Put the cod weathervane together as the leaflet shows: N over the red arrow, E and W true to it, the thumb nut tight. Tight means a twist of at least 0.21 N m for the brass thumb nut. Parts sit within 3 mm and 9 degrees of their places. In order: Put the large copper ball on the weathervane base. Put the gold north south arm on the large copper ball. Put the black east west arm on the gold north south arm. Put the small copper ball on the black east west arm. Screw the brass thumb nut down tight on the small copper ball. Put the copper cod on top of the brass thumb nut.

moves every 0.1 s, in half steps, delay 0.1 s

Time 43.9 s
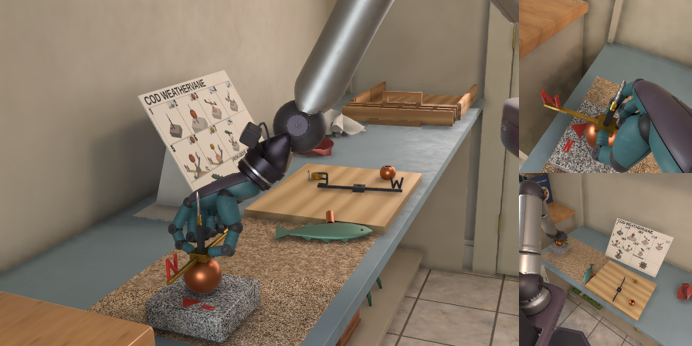C516 R475590457481590461408498540013t517528607i518565608m506545562r490543556l478542551e555470483

R500498504t499490501i499510499m500499505r500498504l500498504
Rt499494500i499507499m500498507l500499503
Rt500497499m500499508r500498507l501498506
Rt500501499i499500500m500499507r500500504l500500503
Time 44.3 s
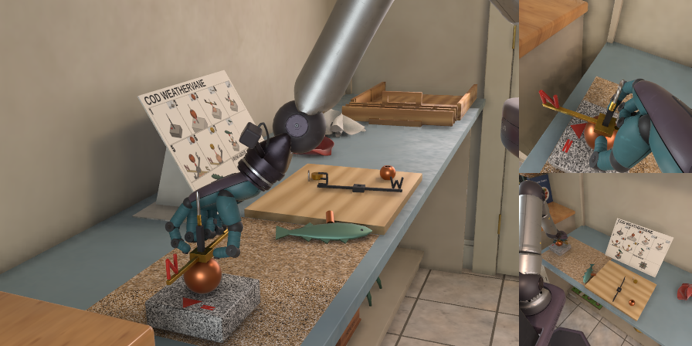C516 R475590458481590461408498540025t516519607i517574608m506544566r490542559l478541553e554470483

Rm500500505r500500502l500500503
Rr500500502l500500502
R504488506
R507468512r500500502
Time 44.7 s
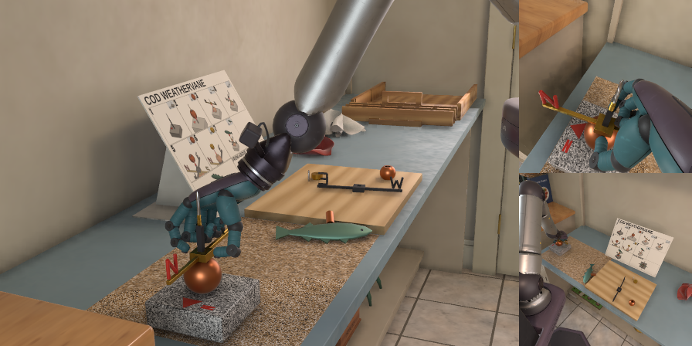C516 R475590458481590461408498540024t516520606i516574608m506543574r490541563l478540557e554470484

R512438525r500500502l500500501
R519408539
R532390562500504500500l500499501
R546386585500514500500r500499501
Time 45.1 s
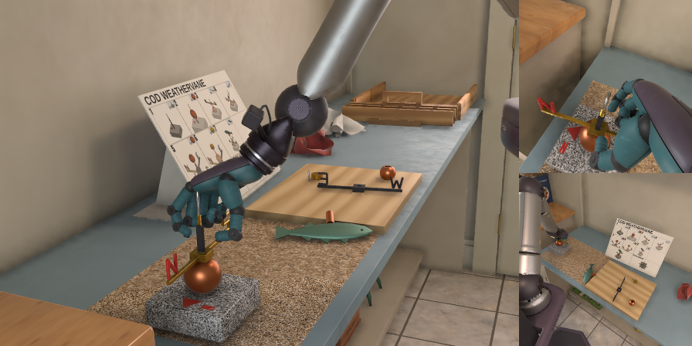C516 R476583460481590461408498540024t516520606i516574608m506543574r490541565l478540559e559464486

R565402606500530498500
R580430623502546498500l501500500
R591464632502560496500
R595494638502570498500
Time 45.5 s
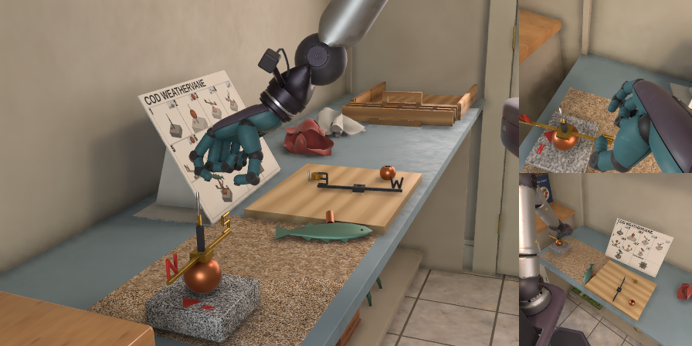C516 R484567475477590464414498551024t516520606i516574608m506543574r490540566l478539559e573450488

R597514642502578496500
R602524644502584496500e529524386
R593524630504580496500e520542372
R577518607504566498500e514554373
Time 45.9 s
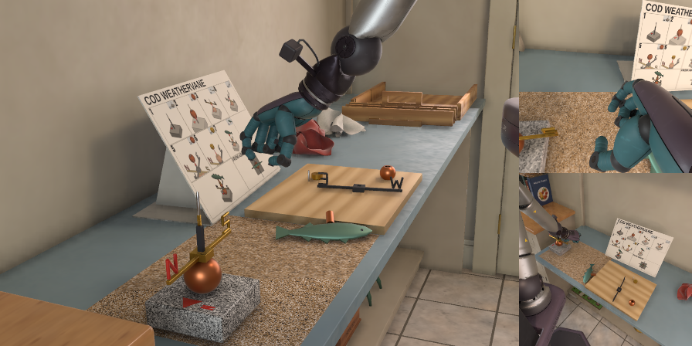C516 R499567497467591476441500580024t516520606i516574608m506543574r490540566l479539559e582448475

R562514584502552500500e507556389
R551512569502544500500e496532446
R550512567502542500500
R562516586502550498500
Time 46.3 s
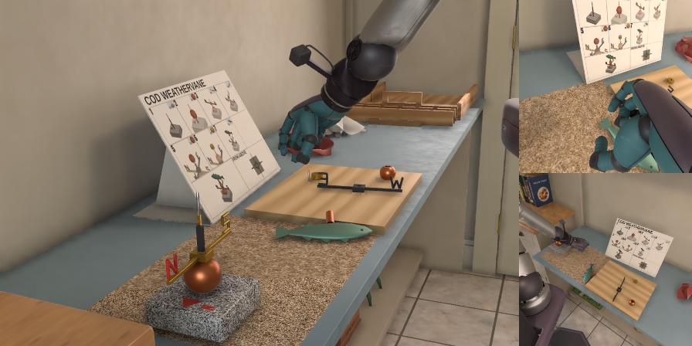C516 R509570513462592488470500595024t516520606i516574608m506543574r490540566l479539559e583455459

R578522613500562496500
R589526632500568496500
R595528640500566496500e448504566
R597528642500556496500e442524540
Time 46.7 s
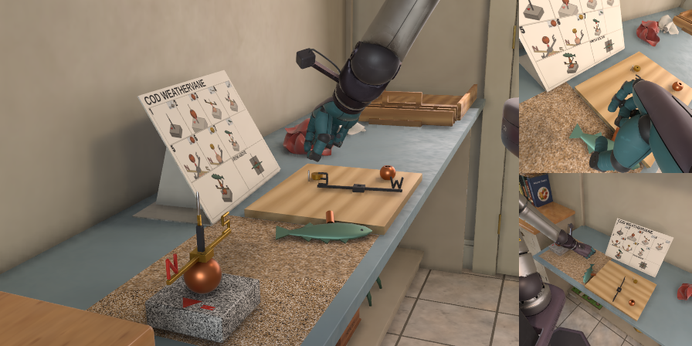C516 R519573529461592500500500600024t516520606i516574608m506543574r490540566l479539559e578454467

R600528644500542496500e432552506
R597528636500526498500e413602456
R590526626e401648430
R584522617e394680437
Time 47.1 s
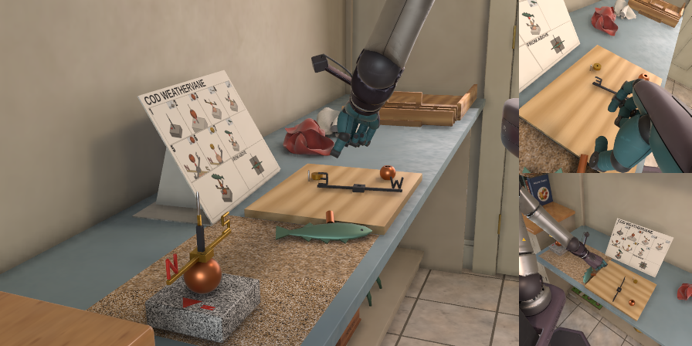C516 R535578552464593510526500596024t516520606i516574608m506543574r490540566l479539559e568461470

R582522617e390690479
R582526617e395692523
R575534611e408674562
R562542596e427646573
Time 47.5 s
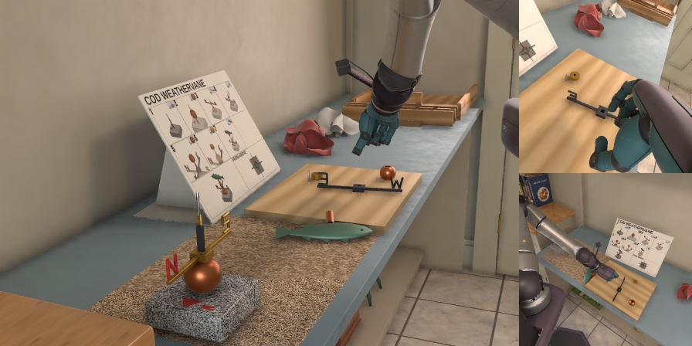C516 R548582570464593511528500596024t516520606i516574608m506543574r490540566l479539559e550489464

R547550571e448616568
R531548546e469590550
R518536525
hold
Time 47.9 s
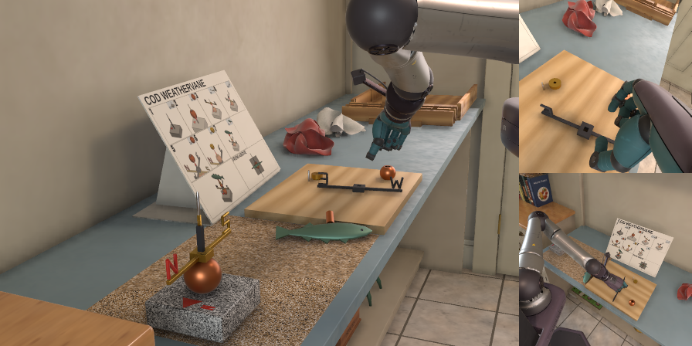C516 R556589584464593511528500596024t516520606i516574608m506543574r490540566l479539559e541510475

R504506504
hold
hold
hold
hold
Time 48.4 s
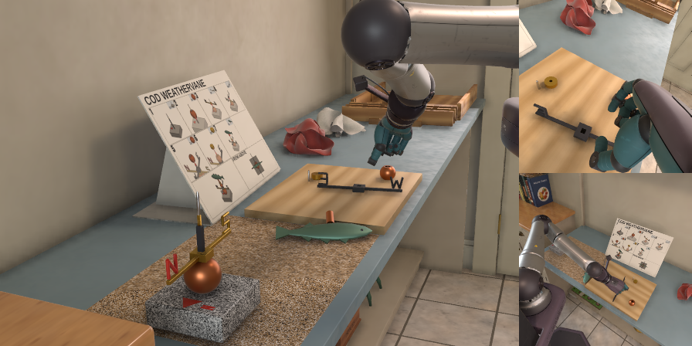C516 R557592585464593511528499596024t516520606i516574608m506543574r490540566l479539559e540514476

R502500498
hold
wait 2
R486512507
R473528512
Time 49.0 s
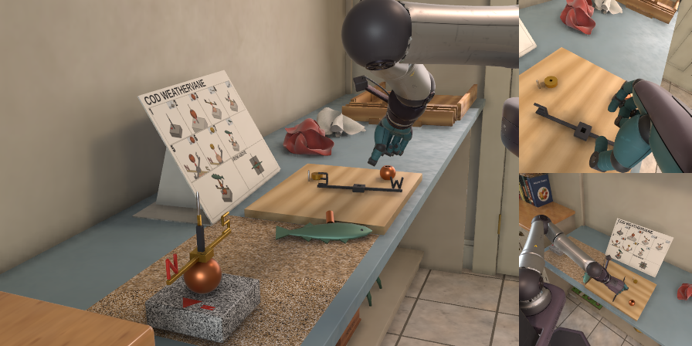C516 R557592585464593511528499596024t516520606i516574608m506543574r490540566l479539559e540514476

R461548519498502500500
R461562519
R471564514
R483562509
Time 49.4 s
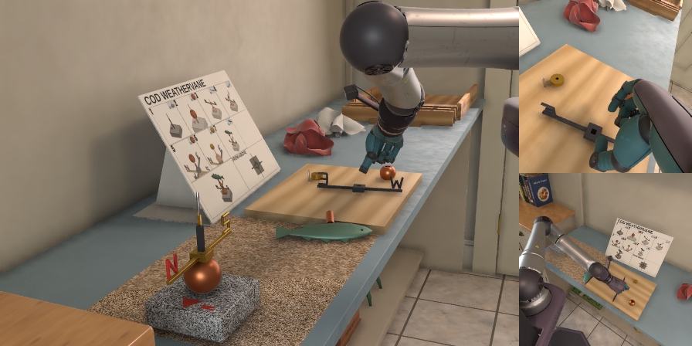C516 R552598587464593511528500596024t516520606i516574608m506543574r490540566l479539559e539516478

R492552503
R498542500
R502526500
R502514500
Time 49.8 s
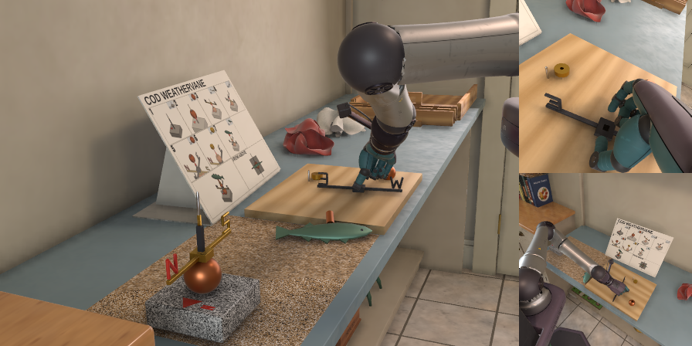C516 R549607588464593511529500596024t516520606i516574608m506543574r490540566l479539559e539524479

hold
hold
hold
R502500500t501505500i501494500
R502502500t501511500i501488500
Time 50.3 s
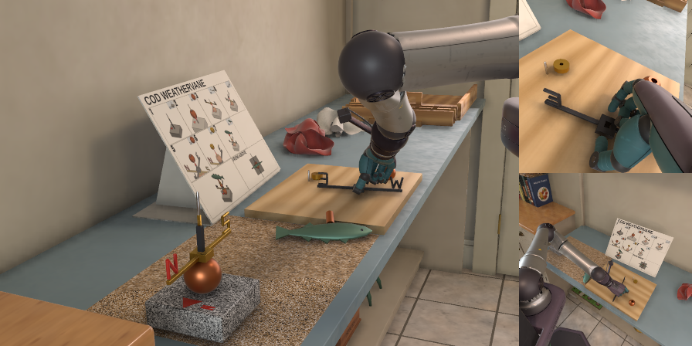C516 R550609588464593511529500596024t516520606i516574608m506543574r490540566l479539559e539526479

Ri501491500
R502502500t500502499i500499499r500500499
Rt500503498i501498497m500500497r500500497l500500498
Rt500506497i501494496
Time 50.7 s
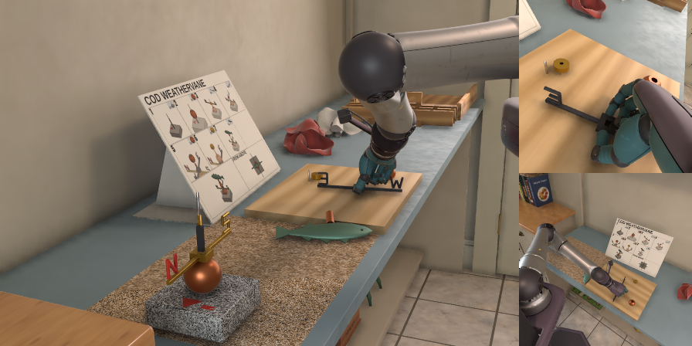C516 R550609588464593511529500596012t517528607i517566608m506543574r490540566l479539559e539526479

Rm500500497r500500497l501500497
R502496500t501509497i501491497m500500497r500500497
R502478498m500500497r500500497l501501498
R500454494m500500497r500500497l500500498
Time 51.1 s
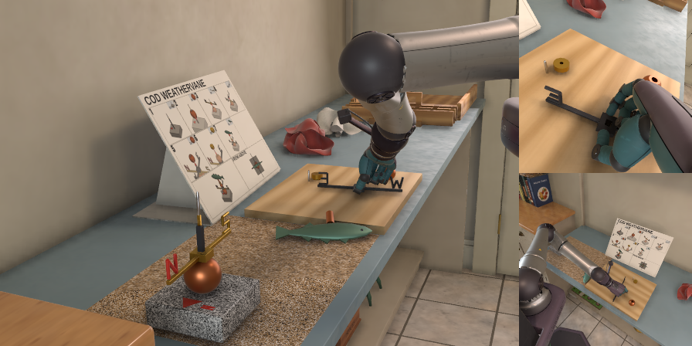C516 R550609587464593510529500596011t517529606i517566607m506544570r490540562l479539556e539526479

R490420477502500502500t501510497i502490497m500500497r500500497l500500498
R479398455m500500497l500500498
R461394424t501510496m500500497r500501497l500501498
R445404397500502500500
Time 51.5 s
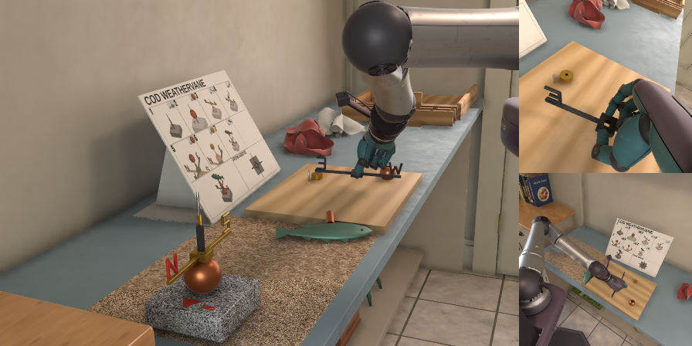C516 R547597583464593511529499596011t518529607i518565608m506544566r491540559l479540554e540516475

R434424378498504500500i501490495m500501498l500501498
R429442368498506500500
R423452363500506500500m500501498r499501499l500501499e616270557
R419452359502506500500e611306577
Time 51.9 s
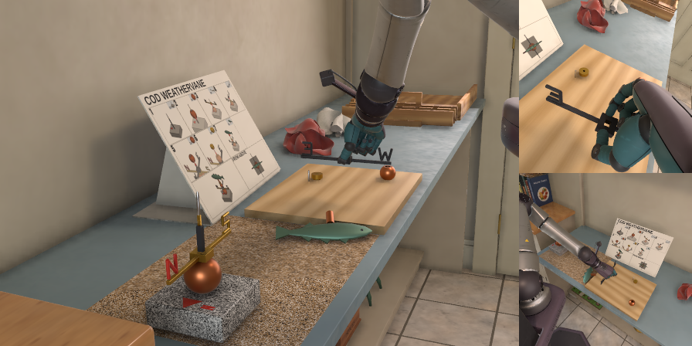C516 R538586564464593512532500595012t518529607i517565608m506545564r491541557l479541552e552484466

R418450355500506500500e599358570
R422450353500508500500r500502499e577410539
R424454353498508500500e555448514
R424458353498510500500e536472496
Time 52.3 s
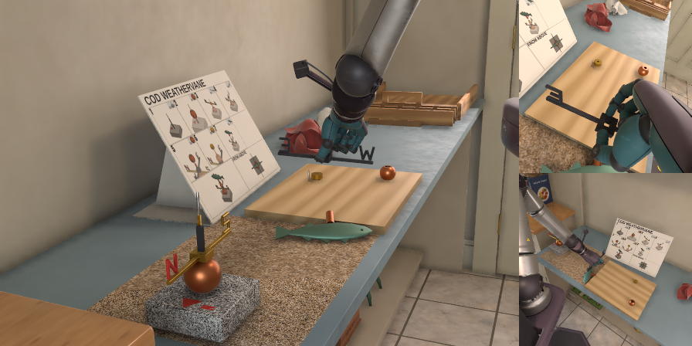C516 R524578542464592514535499594012t518529607i517565608m506545562r490542556l478542551e568457476

R424460353498510498500e523488484
R426462355498508498500
R426462355498508500500
R426462357498506500500
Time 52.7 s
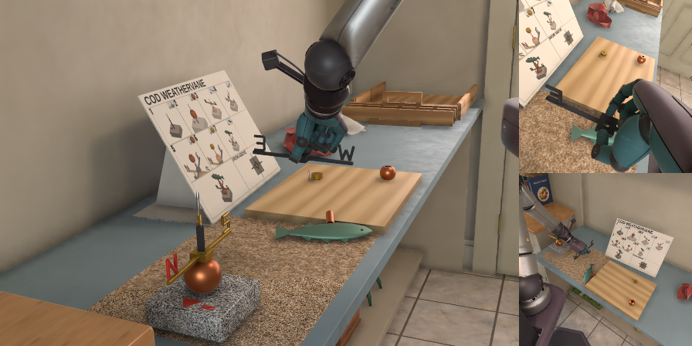C516 R512571519466593516540499592012t518529607i517565608m506545562r490543556l478542551e573454474

R424462357
R422464357500504500500
R422466355e468540472
R422470351e460548477
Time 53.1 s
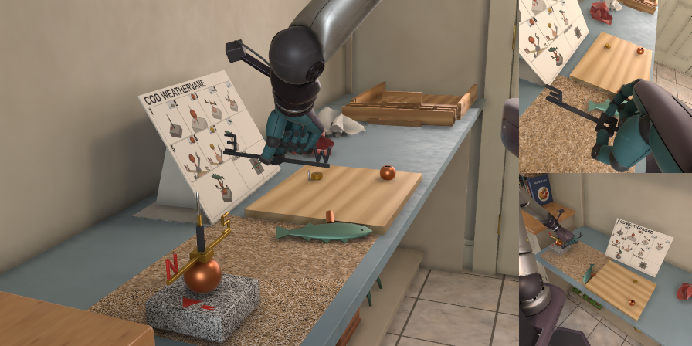C516 R500566496466593517543499590012t518529607i517565608m506545562r490543556l478542551e572457470

R426474355498500500500e453556481
R431478360e454564473
R438486374e452568475
R445492387e454572475
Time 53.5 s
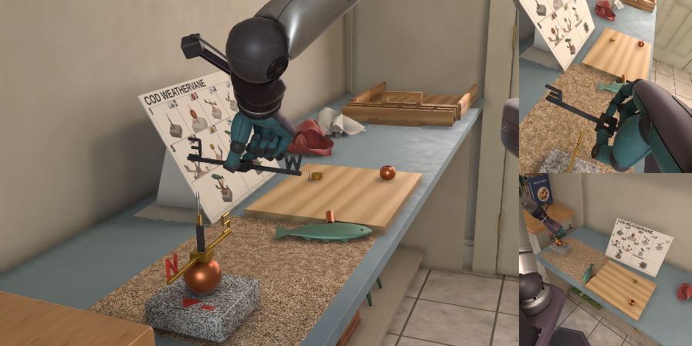C516 R487562472467593517543499590012t518529607i517565608m506545562r490543556l478542551e565465466

R454500409
R463504428
R477504453
hold
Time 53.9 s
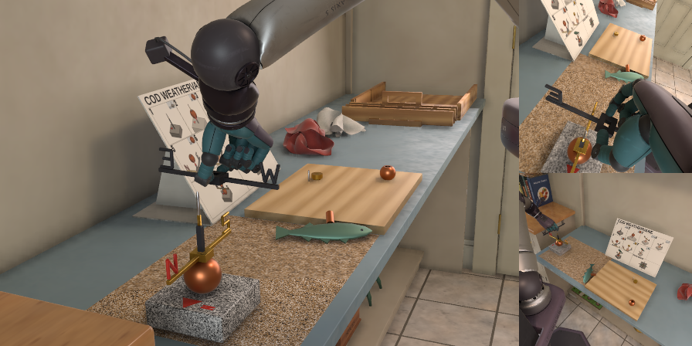C516 R480562457467593517543499590012t518529607i517565608m506545562r490543556l478542551e559476462

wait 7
R502496504
hold
hold
R489500511500496500500
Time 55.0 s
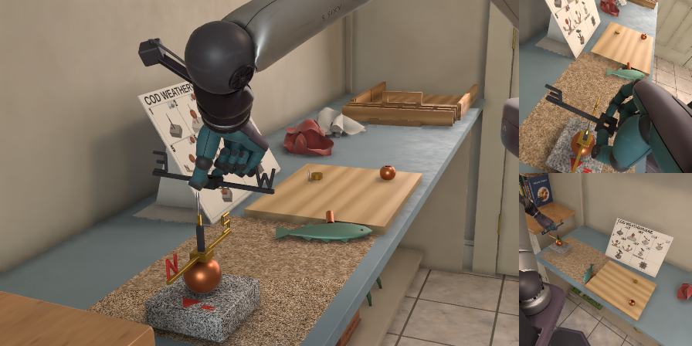C516 R479562456466593516543500590012t518529607i517565608m506545562r490543556l478542551e558479461

R475502520500492500500
R471504522500490500500
R475504520500490500500
R487506511
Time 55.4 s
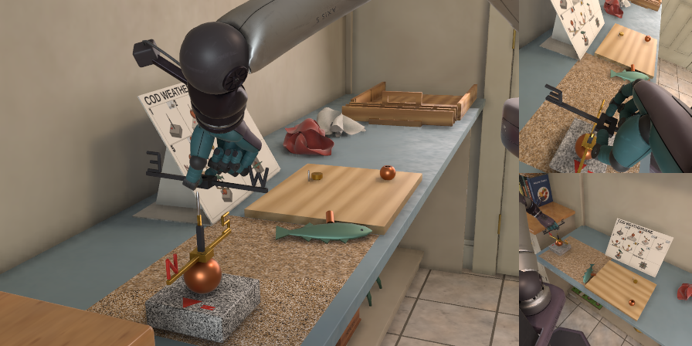C516 R476562458466593515540500592012t518529607i517565608m506545562r490543556l478542551e556480462

R494508506
R498514504
R500518502
R500524502
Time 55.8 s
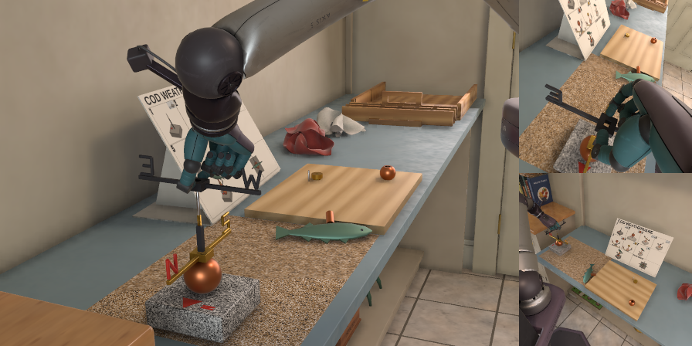C516 R474564459466593514537499593012t518529607i517565608m506545562r490543556l478542551e556481462

R502530502
R502536502
R502540502
R502542502
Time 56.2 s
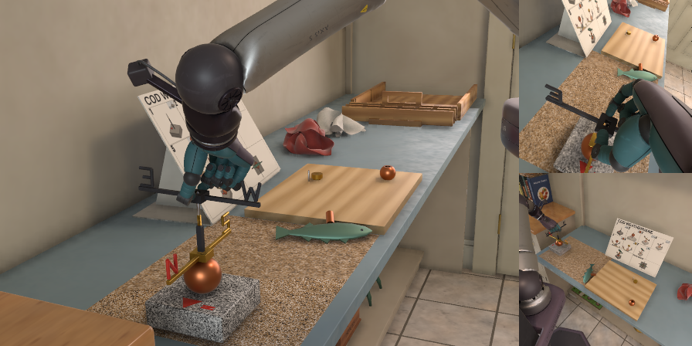C516 R473569459465593514537499593012t518529607i517565608m506545562r490543556l478542551e554483462

R502540504
R504536504t500510495
R504528504
hold
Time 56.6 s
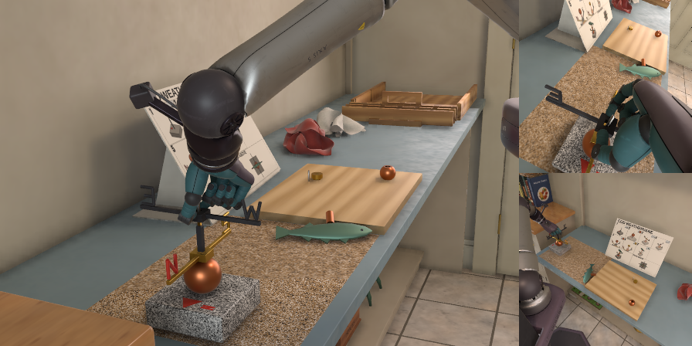C516 R473575459465593514537500593012t518529607i517565608m506545562r490543556l478542551e553487461

hold
hold
R502496502
R504488500
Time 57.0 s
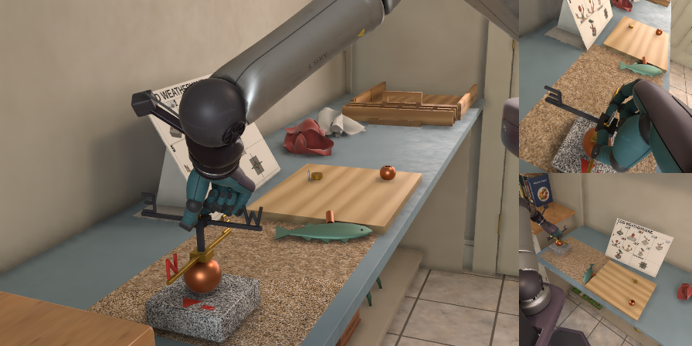C516 R474577459465593514537500593012t518529606i517565608m506545562r490543556l478542551e552488461

R504484500
R504482500
R504490500e505498492
R504500500
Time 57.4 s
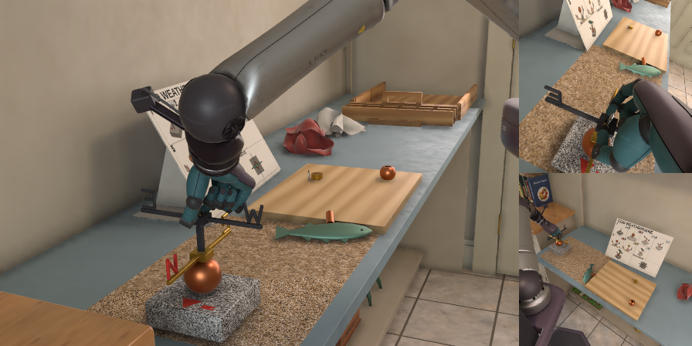C516 R474576459465593514537500593012t517529606i517565608m506545562r490543556l478542551e553487461

R504510502
R502514502
R502512504
hold
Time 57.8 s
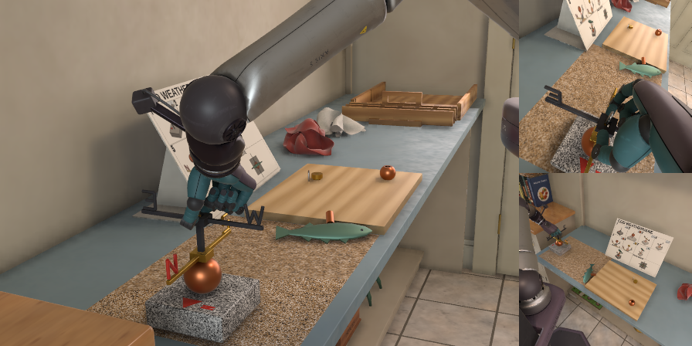C516 R474577458465593514537500593012t517529606i517565608m506545562r490543556l478542551e553487460

hold
R504526502
R504548502
R504554502
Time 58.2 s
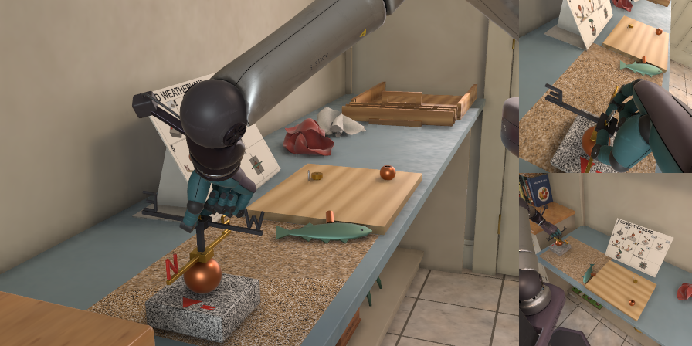C516 R474578458465593514537500593012t518528606i517565608m506545562r490543556l478542551e553488460

R504540502t499508497i501493497
R504522502t500503499i501498499
Rt500499500i500501500
Rt500496501i500503500
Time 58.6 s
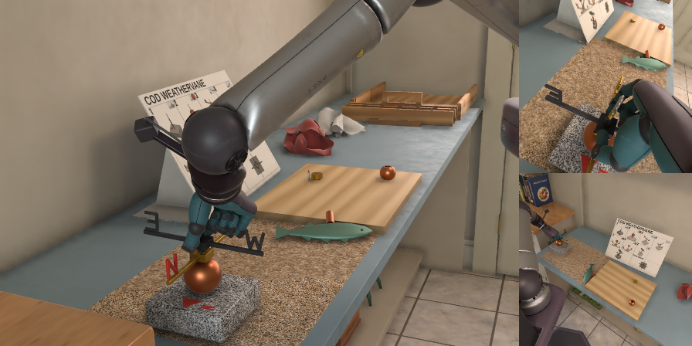C516 R474586458465593514537499593012t518528606i517565608m506545562r490543556l478542551e551493460

R502498502t499494500i499505500
Rt499491501i499508500m500499505r500498504l500499501
Rt499494500m500499506r500499504l501498505
Rm500501507r500498507l500499504
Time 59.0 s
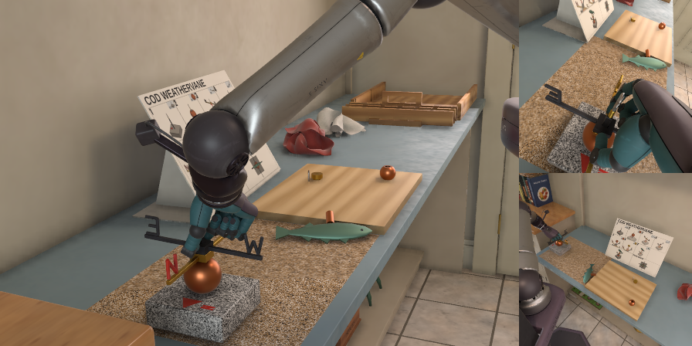C516 R474586458465593514537499593020t517522607i517570608m506544563r490543556l478542551e551493460

Rt499500499i500501500m500500506l500499503
Rm500500505r500500503l500500502
Rm500499504r500500502
Rr500500502l500500502
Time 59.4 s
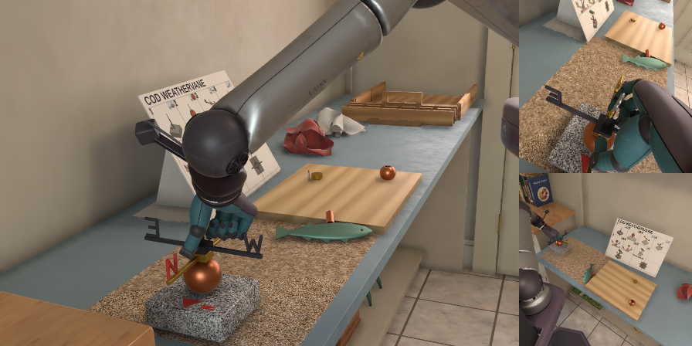C516 R474586458465593514537500593025t516519607i517574608m506544572r490541563l478540556e551493460

hold
R504494502r500500502l500500502
R510478499
R520458501
R539432507
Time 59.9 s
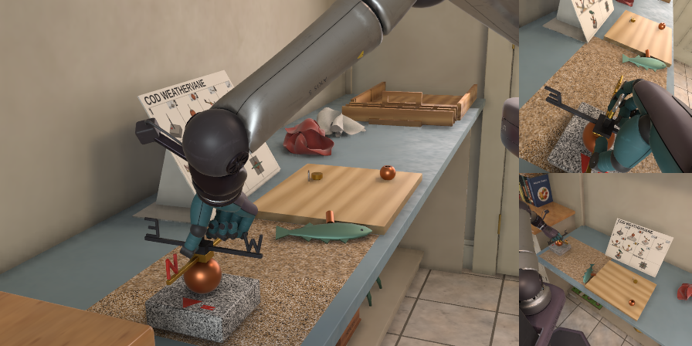C516 R474585458465593514537500593025t516519606i517574608m506544574r490541566l478540559e551492460

R560416522t499494503i498507504l501499501e545402513
R582418555500504500500t499490512i498515516
R596430586500508500500t500481517i499525516
R600456614500514500500t498474513i500521511
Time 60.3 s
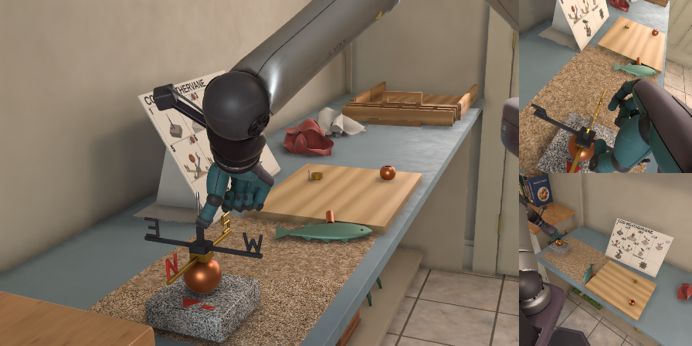C516 R482574461465593514537500593033t516515610i515581614m506544574r490541566l479539560e557478462

R599476630500518500500t502479505
R595496638500522500500t500489500i500507499e537434550
R593506638500524500500t500496499e531446544
R593512638500526498500e525458542
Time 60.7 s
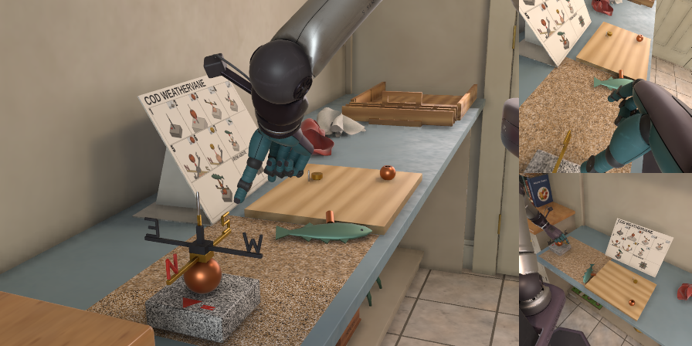C516 R497569480466592517545500589069t516490623i515603624m506544574r490541566l479539560e565463470

R591512640500526498500e519464545
R592510642500528498500t500499500
R592508644500530500500
R592508644500530500500
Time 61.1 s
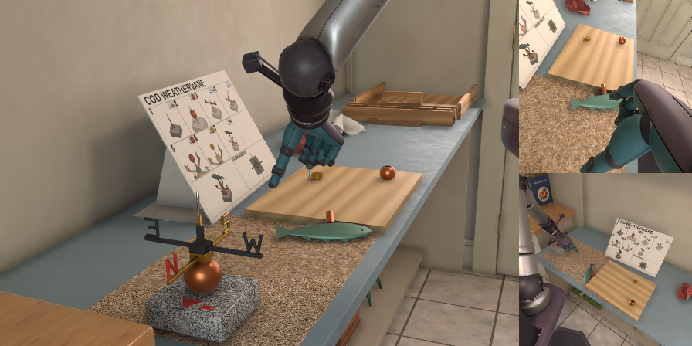C516 R511571502469593521557500582072t515488623i515606623m506544574r490541566l479539560e569456477

R590510644500532500500
R592510642500532500500e505486546
R591508640500532500500
R589510638500532500500
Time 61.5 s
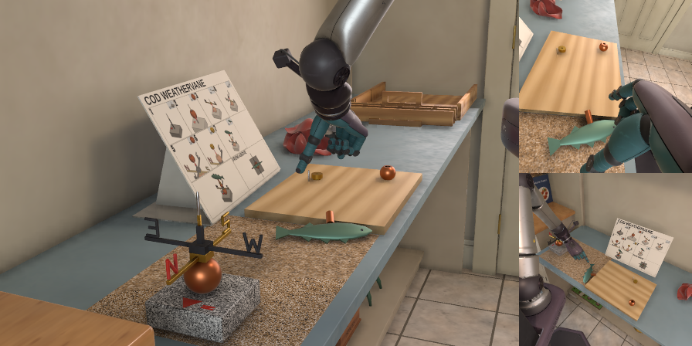C516 R525573525473593526570500571072t515488623i515606623m506544574r490541566l479539560e571452486

R587512639500532500500
R585512639500530500500
R587510639500530498500
R589508640500528498500e486508559
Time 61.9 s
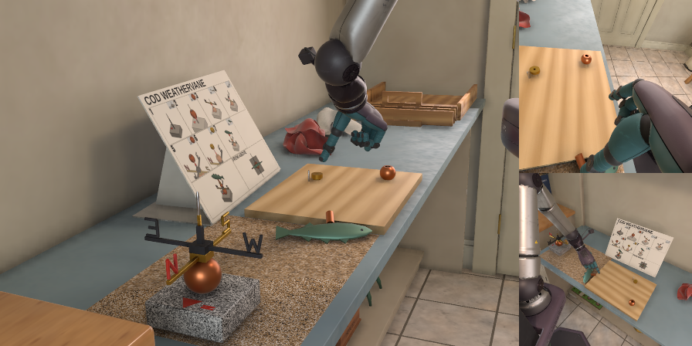C516 R539575547477593530581501558072t515488623i515606623m506544574r490541566l479539560e570452494

R590508642500528500500
R590510642500526500500
R590512642502524500500
R587514639502520500500
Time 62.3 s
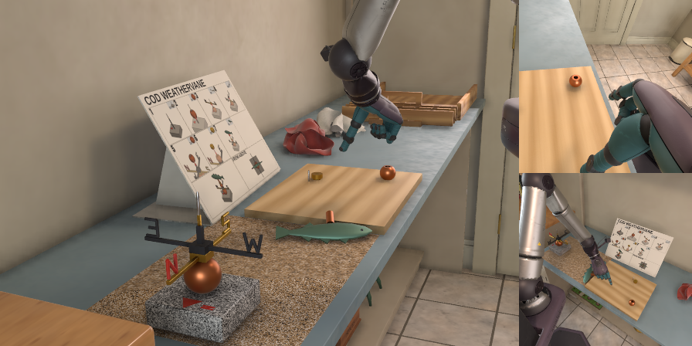C516 R553576570483593533589500545072t515488623i515606623m506544574r490541566l479539560e568453504

R583520631502516500500
R576526615500512500500e481534573
R564532596500508500500
R549538569
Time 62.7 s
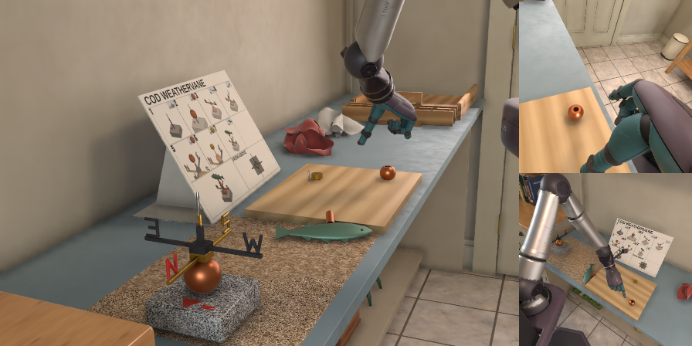C516 R567579591487593535593500536072t515488623i515606623m506544574r490541566l479539560e566457518

R533540544
R520530523
R511518509
hold
